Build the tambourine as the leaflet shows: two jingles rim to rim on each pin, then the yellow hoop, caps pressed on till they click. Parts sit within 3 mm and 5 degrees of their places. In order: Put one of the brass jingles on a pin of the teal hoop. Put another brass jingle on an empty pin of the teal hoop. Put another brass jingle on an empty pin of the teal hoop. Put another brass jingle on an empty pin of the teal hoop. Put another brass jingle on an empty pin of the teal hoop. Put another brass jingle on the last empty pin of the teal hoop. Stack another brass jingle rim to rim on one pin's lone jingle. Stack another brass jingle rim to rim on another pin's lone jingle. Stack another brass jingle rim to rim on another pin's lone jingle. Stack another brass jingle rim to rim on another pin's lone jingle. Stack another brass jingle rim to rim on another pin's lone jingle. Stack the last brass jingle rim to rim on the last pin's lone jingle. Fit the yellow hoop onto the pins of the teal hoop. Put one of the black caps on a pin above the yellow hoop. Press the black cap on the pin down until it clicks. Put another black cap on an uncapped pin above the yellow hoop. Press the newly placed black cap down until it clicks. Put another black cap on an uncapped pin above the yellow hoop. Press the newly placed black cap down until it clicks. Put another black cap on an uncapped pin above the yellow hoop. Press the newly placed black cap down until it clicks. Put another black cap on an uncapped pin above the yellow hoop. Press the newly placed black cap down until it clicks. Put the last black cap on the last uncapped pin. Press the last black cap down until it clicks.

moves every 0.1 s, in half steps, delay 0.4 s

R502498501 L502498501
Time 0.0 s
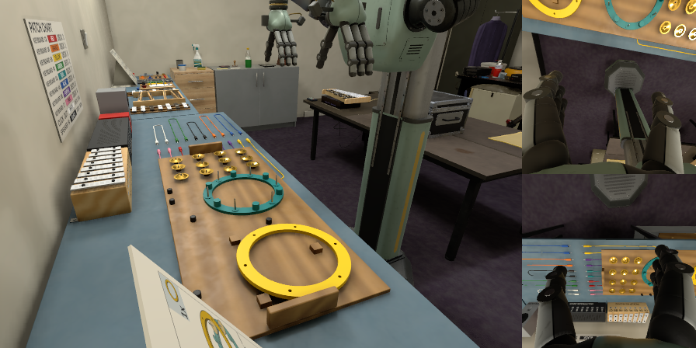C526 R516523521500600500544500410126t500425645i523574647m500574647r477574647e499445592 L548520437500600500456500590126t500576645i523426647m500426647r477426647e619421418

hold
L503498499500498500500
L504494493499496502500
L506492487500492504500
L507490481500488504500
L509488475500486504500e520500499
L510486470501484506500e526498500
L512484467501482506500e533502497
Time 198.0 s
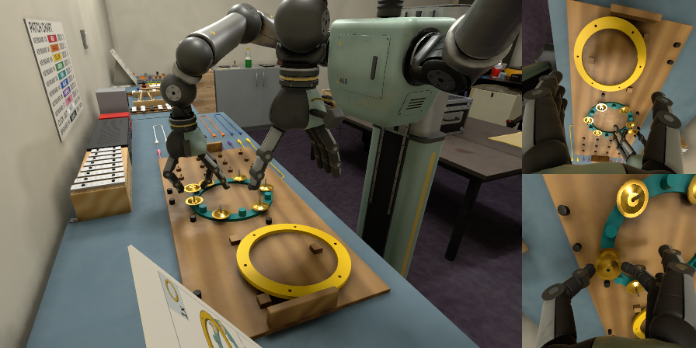C526 R459588414503600501596497527037t500471645i523578645m500525646r477581644e491497479 L516556366500600500410500457126t500576645i523426647m500426647r477426647e589470353

R502502504
hold
hold
hold
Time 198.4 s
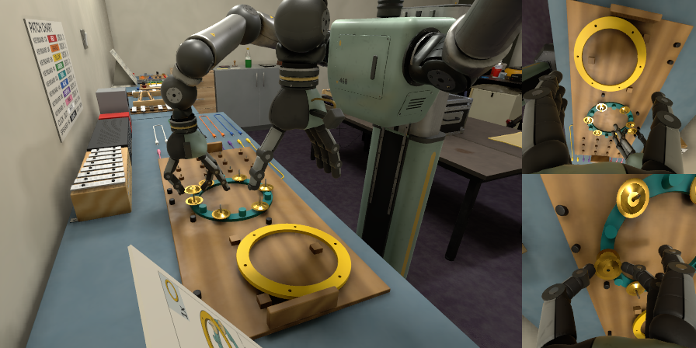C526 R459589414503600501596497527037t500471645i523578645m500525646r477581644e490498479 L516556366500600500410500457126t500576645i523426647m500426647r477426647e589470353

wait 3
R501500503
R502500501
R502502501
hold
R502504504
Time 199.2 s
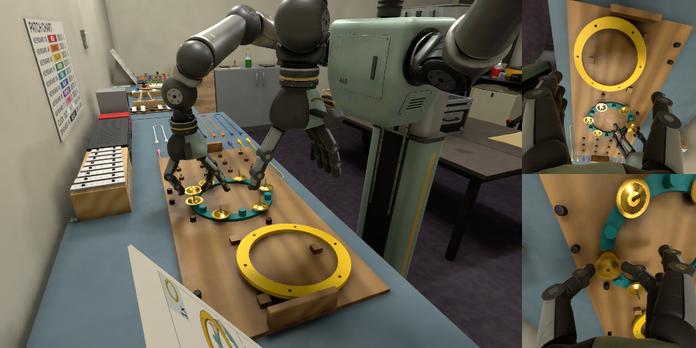C526 R459590414503600501596497527037t500471645i523578645m500525646r477581644e490498479 L516556366500600500410500457126t500576645i523426647m500426647r477426647e589470353

R502506504
R502508504
R501510503
R501512503
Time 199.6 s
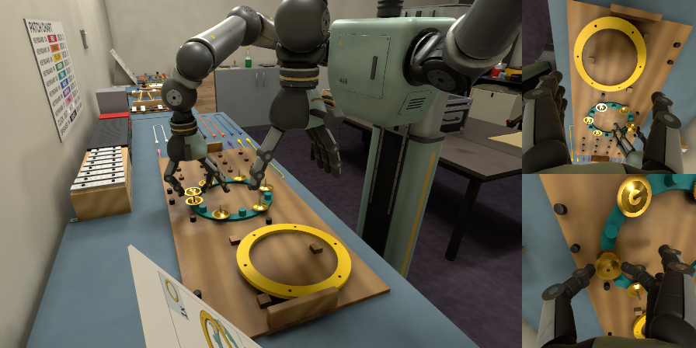C526 R459590414503600501596497527037t500471645i523578645m500525646r477581644e491498478 L516556366500600500410500457126t500576645i523426647m500426647r477426647e589470353

R502512504
R502510504
R502508504
R502506504
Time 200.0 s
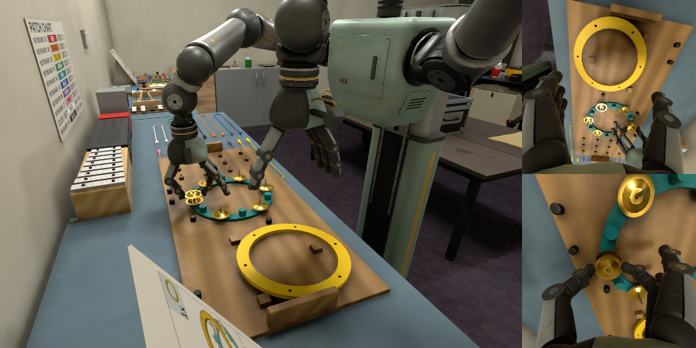C526 R459592414503600501596497527037t500471645i523578645m500525646r477581644e490500478 L516556366500600500410500457126t500576645i523426647m500426647r477426647e589470353

R502504504
R502502504t500507499m500489497
R501502503
hold
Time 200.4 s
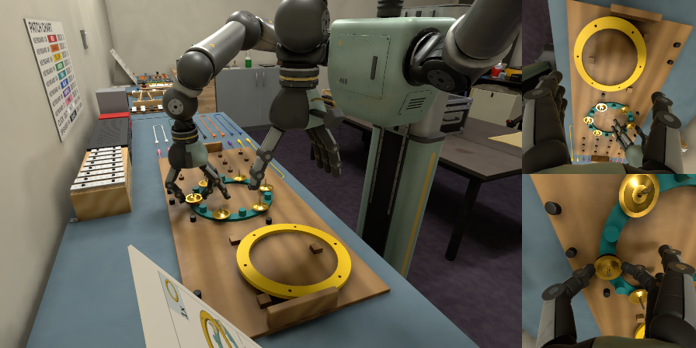C526 R460595414503600501596497527037t500471645i523578645m500525646r477581644e490501478 L516556366500600500410500457126t500576645i523426647m500426647r477426647e589470353

hold
hold
Rt500503499m500494498
R502498504t500500499m500499500
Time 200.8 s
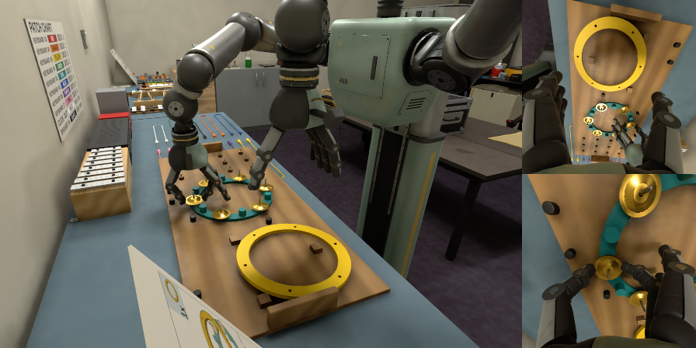C526 R460596414503600501596497527037t500471645i523578645m500525646r477581644e490502478 L516556366500600500410500457126t500576645i523426647m500426647r477426647e589470353

Rt500499500m500501500
hold
Rt500499500m500501500
Rt500499500m500501500
Rt500495500i500502499m500505500r500501499
Rt500493500i500513493m500508500r500511493
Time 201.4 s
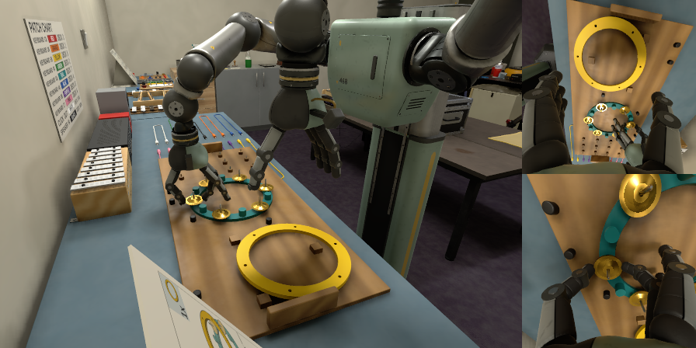C526 R460596414503600501596497527039t500470645i523578645m500526646r477581644e490502478 L516556366500600500410500457126t500576645i523426647m500426647r477426647e589470353

Rt500495500i500517490m500507500r500517490
Ri500517489r500516490
Ri500513491r500512491
Ri500510493r500507494
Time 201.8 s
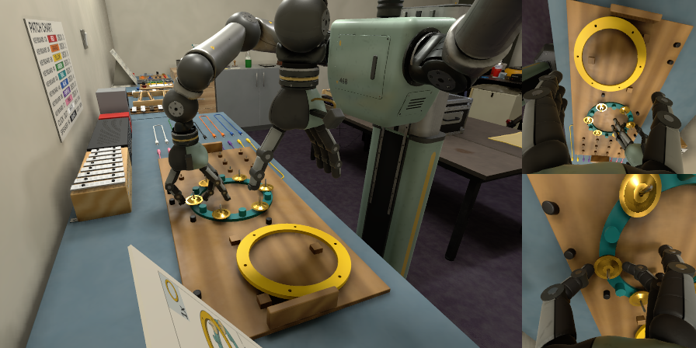C526 R460596414503600501596497527042t500468645i523578645m500528646r477580644e490502478 L516556366500600500410500457126t500576645i523426647m500426647r477426647e589470353

Rr500504496
Ri500503497r500502498
Rr500505496
Ri500503497
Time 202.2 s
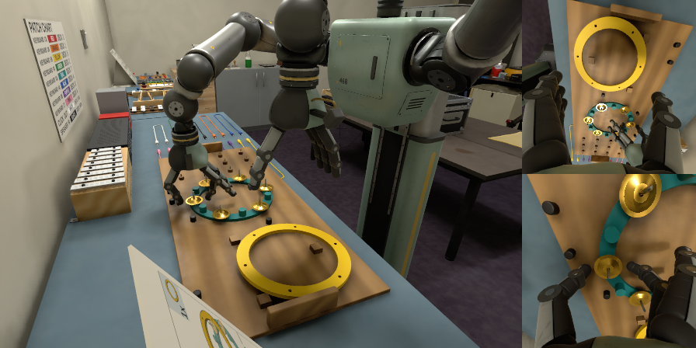C526 R460596414503600501596497527053t500464645i523596635m500534646r477598633e490502478 L516556366500600500410500457126t500576645i523426647m500426647r477426647e589470353

hold
R501494503t500496500m500504500 L501500503t500496500i500504500m500504500r500504500
R501488503t500493500m500507500r500502498 L498502503500502500500t500493500i500507500m500507500r500507500
R502478504t500490500m500510500 L492508505500506500500t500490500i500510500m500510500r500510500
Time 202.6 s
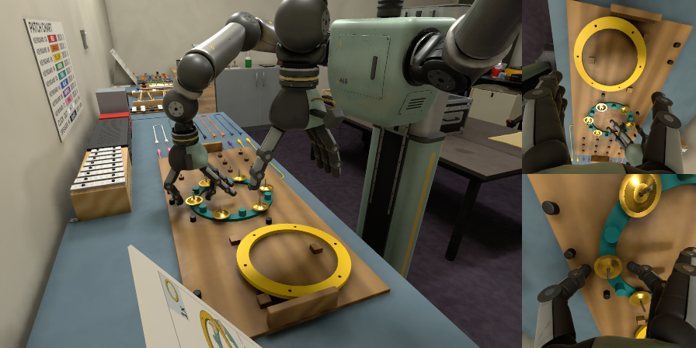C526 R460596414503600501596497527053t500464645i523600632m500535646r477597634e490502478 L516556366500600500410500457126t500576645i523426647m500426647r477426647e589470353

R504466505t500488500m500512500 L488514504497510501500t500489500i500510500m500510500r500510500
R503454507t500487500m500512500r500503498 L483520504497514501500t500490500i500511500m500511500r500511500
R503444509t500487500m500512500 L478522505499518502500t500492500i500511500m500511500r500511500
R505448525t500488500m500511500r500502498 L473528504499520502500t500494500i500511500m500511500r500511500
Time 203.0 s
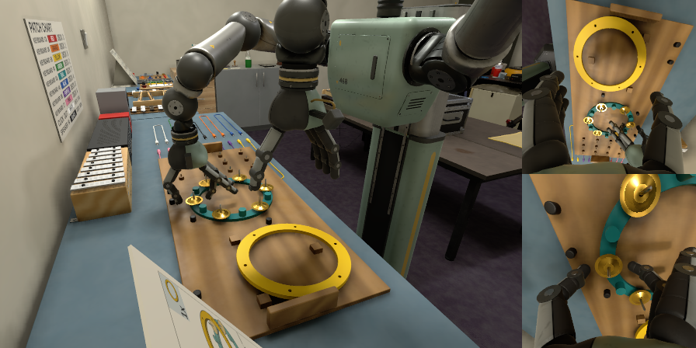C526 R459595414503600501596497527058t500461645i523600631m500537646r477601630e490501478 L516557366500600500410500457125t500572645i523430647m500430647r477430647e588471353

R509460549 L471532505497520501500t500495500i500511500m500511500r500511500
R511474571500498500500 L468534506497522501500t500494500i500511500m500511500r500511500
R510484585e465470584 L465534506497526501500t500493499i500511500m500511500r500511500
R509488589500496500500 L466536504497526501500t500491499i500512500m500512500r500512500
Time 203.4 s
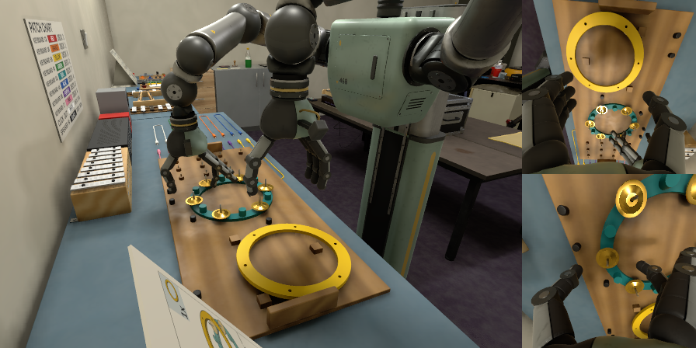C526 R460586414503600501596497527085t500448645i523600631m500551647r477602630e490496480 L512561366500600499406500467101t500561646i523443647m500443647r477443647e584472353

R509490589500494500500 L466538504499526502500t500491500i500512500m500512500r500512500
R510490587500496500500 L467540503498526503500t500490500i500511500m500511500r500511500e461532506
R509490586500496500500 L467542503496526502500t500490500i500505500m500505500r500505500e462536504
R509490586500496500500 L473542502497524501500t500490500i500504500m500504500r500504500e465536503
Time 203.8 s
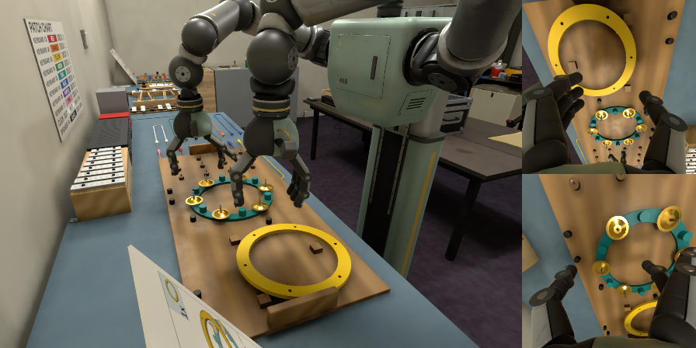C526 R461580428502600501596498528099t500441645i523600631m500558647r477603629e483488496 L505569366500600498401499483082t500555646i523455647m500455647r477455647e576474355

R510490585500496500500 L479540503499522502500t500490500e472538499
R510490580501496503500e506474568 L487538501499516502500t500494500i500501500m500501500r500501500e481538497
R510492573502496501500e512472560 L496538500t500493499i500505499m500505499r500505499
R509492560500498500500e508486550 L500534500499502502500t500499500i500501500m500501500r500501500
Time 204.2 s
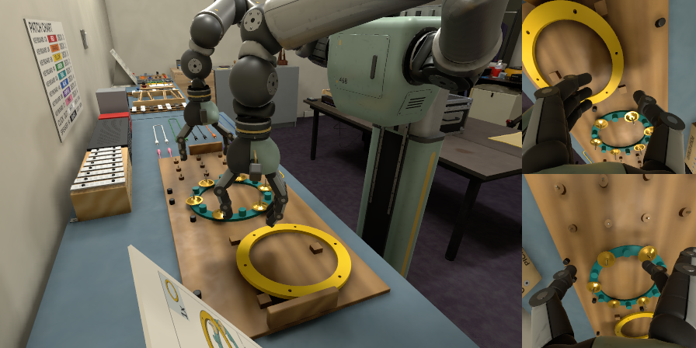C526 R463578446501600500595499531100t500440645i523600631m500558647r477603629e479484516 L497578367498600497400499503060t500545645i523467647m500467647r477467647e568480357

R509494549500498500500 L502530501t500497500
R505494537 L502522501t500497500i500498500m500498500r500498500
R503496525 L502516501
R503496514 L502508501r500499500
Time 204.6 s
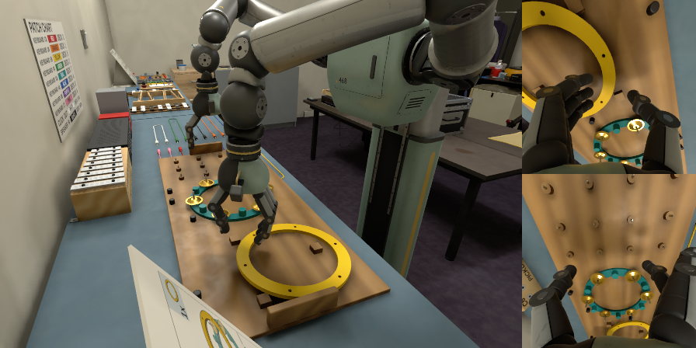C526 R465576464500600500594500534100t500440645i523600631m500558647r477603629e479480533 L494587367498600496401498515050t500537645i523469647m500469647r477469647e563487356

R503498507
hold
R502500501500498500500
hold
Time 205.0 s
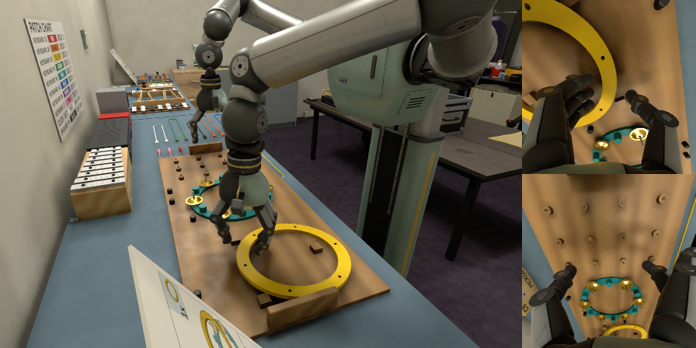C526 R466575472500600500594500535100t500440645i523600631m500558647r477603629e480479541 L494593367498600496401498515047t500534645i523469647m500469647r477469647e562490356

R502498501500500500500
hold
hold
hold
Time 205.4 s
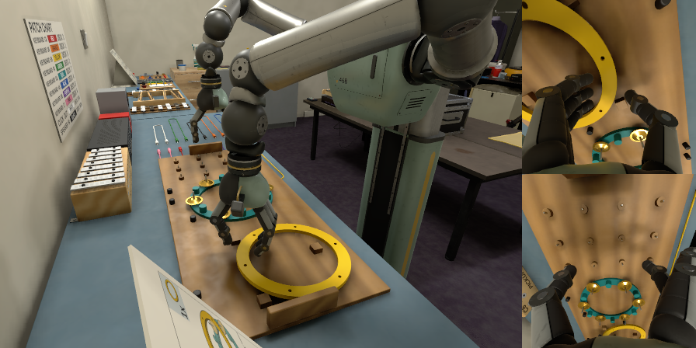C526 R466575473500600500593500536100t500440645i523600631m500558647r477603629e481479542 L494593367497600496401498515046t500533645i523469647m500469647r477469647e562490356

hold
hold
L503498499
R501500498
L503498499
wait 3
